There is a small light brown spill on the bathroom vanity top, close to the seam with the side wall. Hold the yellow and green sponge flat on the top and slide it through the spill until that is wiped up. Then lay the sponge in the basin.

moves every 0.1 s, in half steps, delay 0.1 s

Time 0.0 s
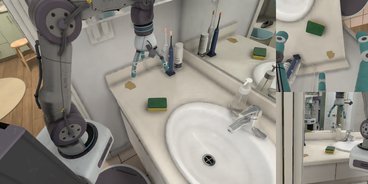C544 R499583372500600500404500529119t500431623i559534623m441534623e454523337

hold
R500504500
R500516500e500516500
R500532500e500534500
R501548498e500546500
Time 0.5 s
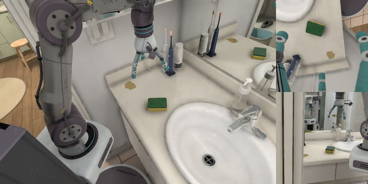C544 R499587372500600500404500529119t500431623i559534623m441534623e454526337

R503556499e500546500
R503552499e500544500
R502544501e500544500
R500542500e500544500
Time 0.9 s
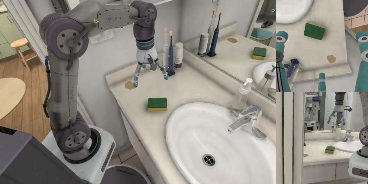C544 R500597372500600500404500529119t500431623i559534623m441534623e454536337

R500542500e500544500
R500544500e500544500
R500542500e500544500
R500534500e500544500
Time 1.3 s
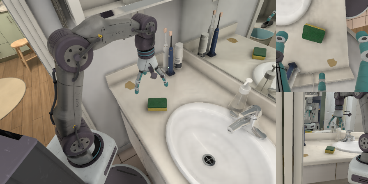C544 R499606372500600500404500529119t500431623i559534623m441534623e454545337

Re500530500
hold
R501500498
hold
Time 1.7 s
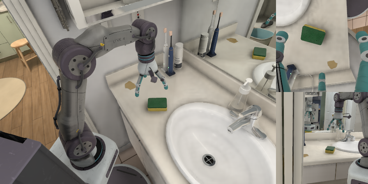C544 R499608372500600500404500529119t500431623i559534623m441534623e454548337

hold
hold
R503508503500498500500
R508516507500496500500
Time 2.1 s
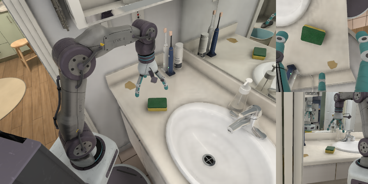C544 R500608372500600500404500529119t500431623i559534623m441534623e454548337

R513526512500494500500
R517536518500490500500
R522546522500488500500
R528552526500486500500
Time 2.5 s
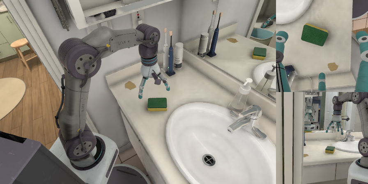C544 R503615375500600500403500523119t500431623i559534623m441534623e458551341

R528554526500486500500
R528552526500486500500
R524546522501486498500
R519540519501488498500
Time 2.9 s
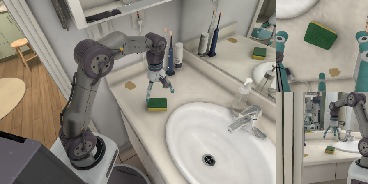C544 R508626380499600500401500513119t500431623i559534623m441534623e465555346

R513530512501492498500
R508520509500494500500
hold
R502502501
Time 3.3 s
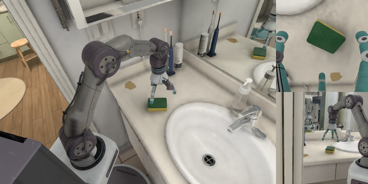C544 R510630382499600500400499508119t500431623i559534623m441534623e467558348

hold
hold
hold
R498506499t500511500i490494500m510494500
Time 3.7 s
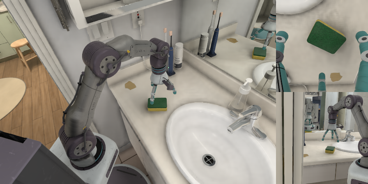C544 R510630382500600500400500508119t500431623i559534623m441534623e467558348

R498512499t500507502i495497502m505497502
R498522499t500510503i486492504m514492504
R497530501t500501499i498499499m502499499
R498538499t500500498i500500498m500500498
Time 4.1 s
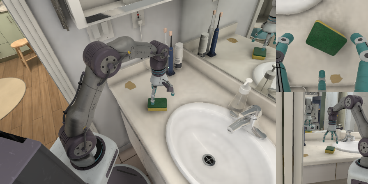C544 R510634383500600500400500508100t500441625i549528626m451528626e468558349

R496540499
R496542499t500502499i500500498m500500498
R494540498t500503501i496497501m504497501
R496538499t500513502i483490502m517490502
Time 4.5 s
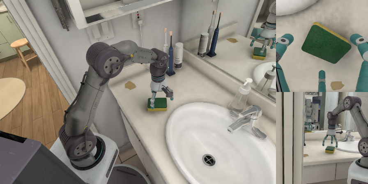C544 R509643383500600500400500508102t500442623i550529623m450529623e469560351

R496534499t500504501i495497501m505497501
R498526499t500510500i488493500m512493500
R498516499t500495498i508505498m492505498
hold
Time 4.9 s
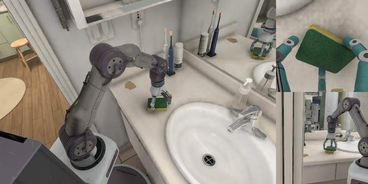C544 R509649383500600500400500508080t500450624i540523624m461523625e471562352

Rt500493499
hold
hold
hold
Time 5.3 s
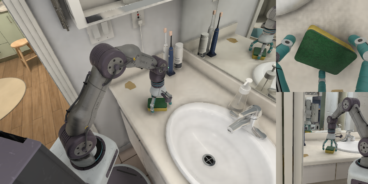C544 R508649383500600500400500508099t500443623i549528623m451528623e471562352

R500506500t500515500i492495500m508495500
R500510500t500514500i489494500m511494500
R500508500i489494500
Ri491495500m509495500
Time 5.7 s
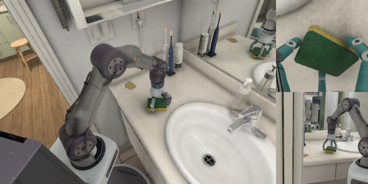C544 R508650383500600500400500508078t500456623i540523623m460523623e471562352

R501500498i496497500m504497500
Rt500503500i496498500m504498500
Rt500497500i494496500m506496500
Rt500507499i482490497m518490497
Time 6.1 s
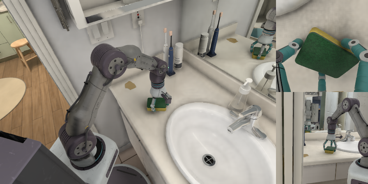C544 R509650383500600500400500508072t500457623i537521623m463521623e471562352

Rt500518497i471483491m529483491
Rt500522496i471483490m529483490
Rt500517497i479488493m521488493
Rt500510498i487493497m513493497
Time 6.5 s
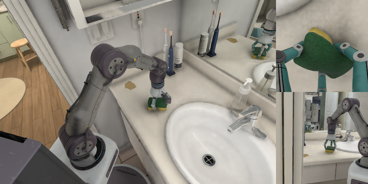C544 R509650383500600500400500508040t500468622i521512621m479512620e471562352

Rt500506500i492495499m508495499
Rt500503500i494497500m506497500
Rt500502500i495497499m505497499
Ri495497499m505497499
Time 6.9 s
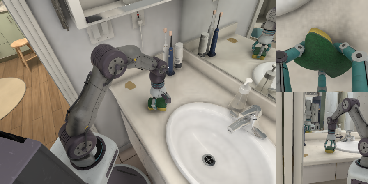C544 R509650383500600500400500508045t500467623i524514623m476514623e471562352

Rt500502500i495497499m504497499
Rt500502500i495497499m504498499
Ri495497499
Rt500502500i495497499m505497499
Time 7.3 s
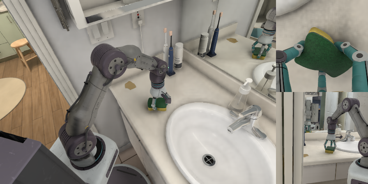C544 R509650383500600500400500508051t500464623i526515624m473515624e471562352

R501494498i495497499m505497499
R501488498
R498484499500502500500
R495484503500504500500
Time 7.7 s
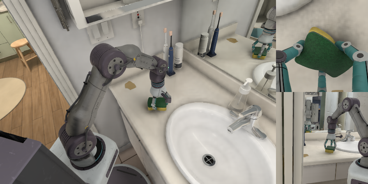C544 R508648382500600500400500509053t500463624i528516624m472516624e471562352

R488486511500508500500
R480488517500512500500
R470490522500516500500m506497499
R461490523500518500500i494497499
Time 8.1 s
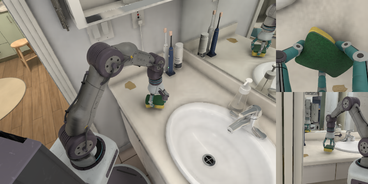C544 R505646386500600500401500517054t500463624i528516624m472516624e468560353

R454490525500522500500
R451490529500526500500
R447492534500530500500
R444494537500532500500
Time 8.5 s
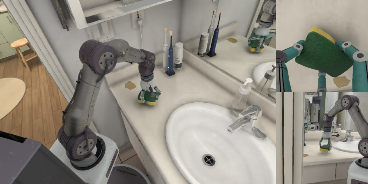C544 R495644392500600500406500534054t500463624i528516625m472516624e462558355

R441494540500534500500
R441494542500534500500
R441496542500534500500
R441500542500534500500
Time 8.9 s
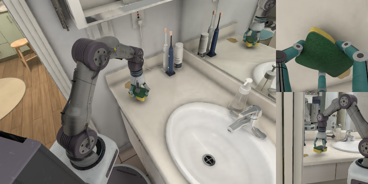C544 R483643401500600500417500555054t500463624i528516625m472516624e456558358

R442502543500534500500
R442502543500534500500
R443500541500532500500
R442502538500530500500
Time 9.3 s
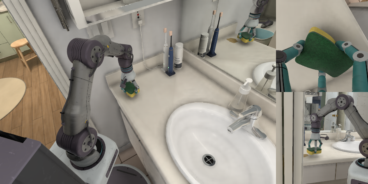C544 R471643410500600500432500573054t500463624i528516625m472516624e451559363

R447502536500528500500
R452504531502526501500
R462506526502522501500
R470510522500518500500
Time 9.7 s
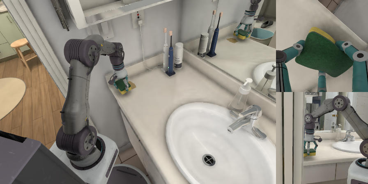C544 R461644416500600500446500584054t500463624i528516625m472516624e446561367

R478510516500514500500
R482510509500510500500
R492510504502506501500
R498512499
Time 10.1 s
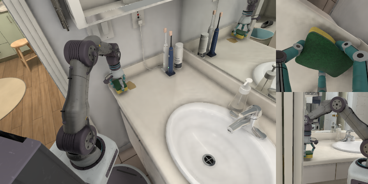C544 R457647419500600500453500588054t500463624i528516625m472516624e445563370

R501516498
R501516496
R501510498
R501504498
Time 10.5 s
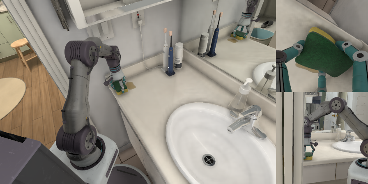C544 R457650419500600500453500588054t500463624i528516625m472516624e445564371

hold
hold
hold
hold
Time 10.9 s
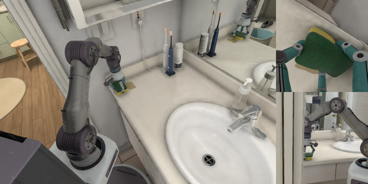C544 R457650419500600500453500588054t500463624i528516625m472516624e445564371

R503498497
hold
hold
hold
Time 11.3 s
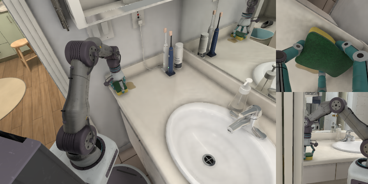C544 R457650419500600500453500588054t500463624i528516625m472516624e445564371

R503502499500500500500
R503504499
R503504499
R503504499
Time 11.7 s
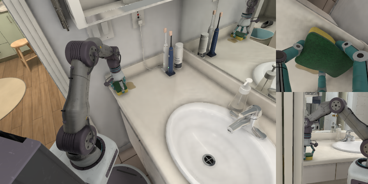C544 R457650419500600500453500588054t500463624i528516625m472516624e445564371

R506504500
R508504502
R511502504
R517500507
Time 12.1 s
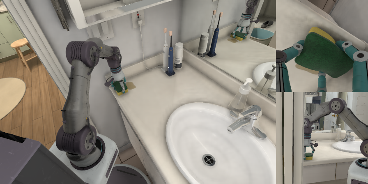C544 R458651419500600500453500588055t500463624i529517625m472516624e446565372

R522500509
R524502510
R526502510
R529500513
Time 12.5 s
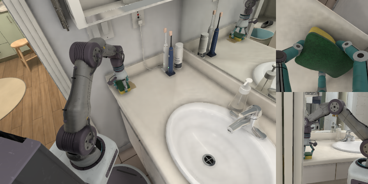C544 R462651422500600500453500588055t500463624i529517625m472516624e448567373

R533500515
R533500515
R533502517
R534502517
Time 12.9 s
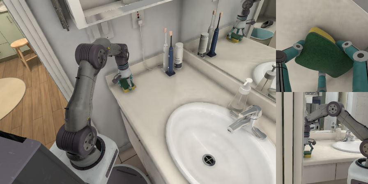C544 R468650425500600500453500588055t500463624i529517625m472516624e451570375

R536502518
R535502515
R536502513
R534502513
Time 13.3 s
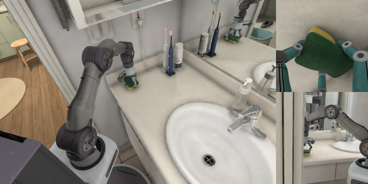C544 R475651428500600500453500588055t500463624i529517625m472516624e455575378

R530502512
R526502510
R522502511
R518502510
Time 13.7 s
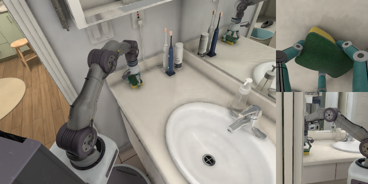C544 R480651431500600500453500588055t500463624i529517625m472516624e458579380

R515502507
R511502504
hold
hold
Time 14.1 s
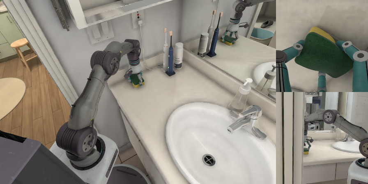C544 R482651432500600500453500588055t500463624i529517625m472516624e459582380

hold
R499502497
R495502496
R492502493
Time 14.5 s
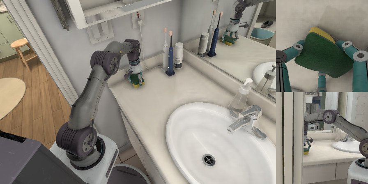C544 R481651432500600500453500588055t500463624i529517625m472516624e459581380

R488502492
R480500490
R475498488
R471500487
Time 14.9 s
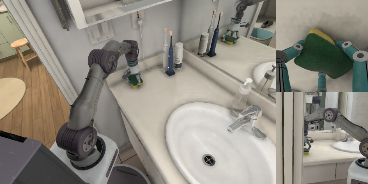C544 R478651430500600500453500588055t500463624i528516625m472516624e457578379

R471500485
R470500482
R469500480
R467500479
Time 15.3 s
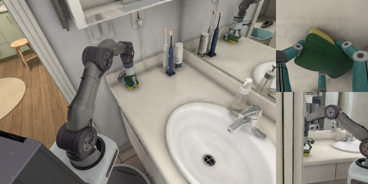C544 R471651427500600500453500588055t500463624i528516625m472516624e453573377

R467500479
R469500480
R471500480
R473498481
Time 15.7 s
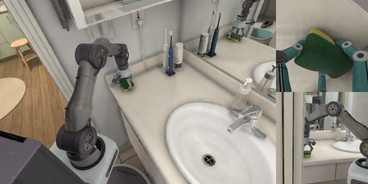C544 R465651424500600500453500588055t500463624i528516625m472516624e449568374

R472498483
R473500485
R475500486
R480500485
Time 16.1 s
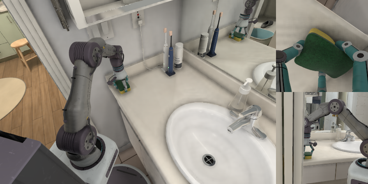C544 R459650421500600500453500588055t500463624i528516625m472516624e446565372

R483500486
R488500492
R493502496
hold
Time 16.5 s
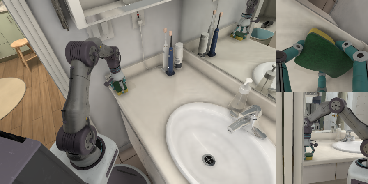C544 R456651419500600500453500588055t500463624i528516625m472516624e445564371

hold
hold
R501498498
R503494499
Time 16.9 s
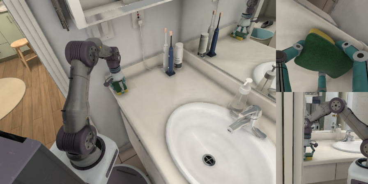C544 R456650419500600500453500588055t500463624i528516625m472516624e445564371

R505488497500502500500
R508482494
R512478489500504500500
R517476485500506500500
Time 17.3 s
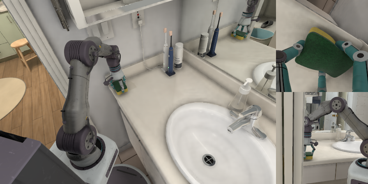C544 R457647418500600500455500589055t500463624i528516625m472516624e445563369

R524478476500510500500
R531482470500512500500
R539488464500516500500
R546490460500518500500
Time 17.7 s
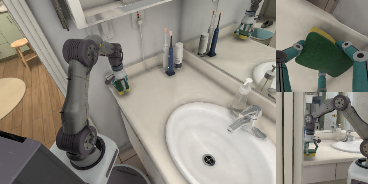C544 R463644413500600500462500593055t500463624i529516625m472516624e447559365

R549486457500520500500
R549484457500522500500
R552482456500524500500
R554482454500526500500
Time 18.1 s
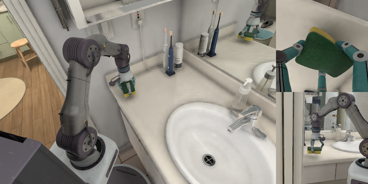C544 R473641404500600500477500597055t500463624i529516625m472516624e451556359

R557484451500528500500
R560486450500530500500
R565488447499532502500
R568488444499534502500
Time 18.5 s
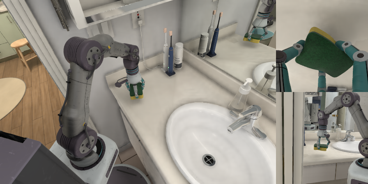C544 R485638394500600500498500600055t500463624i529516625m472516624e456554353

R569490440500534500500
R569492440500536500500
R571496441500536500500
R576498440500538500500
